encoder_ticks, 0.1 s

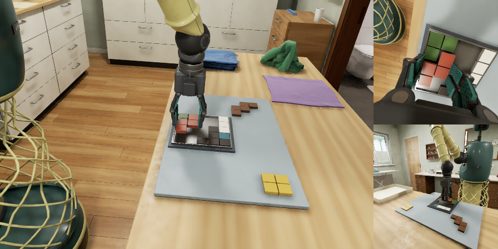R joints 135 26 12 112 -51 -35 -37, 684 -288 873, 0 0 -100, 96 -28 0, 61. Torso joints 629. Camera 510 -978 1292, 20 83 -53, 98 -21 5
3583,2340,2189,3321,1463,1651,1624,61,629

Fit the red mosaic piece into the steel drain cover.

3573,2335,2188,3320,1460,1661,1628,54,629
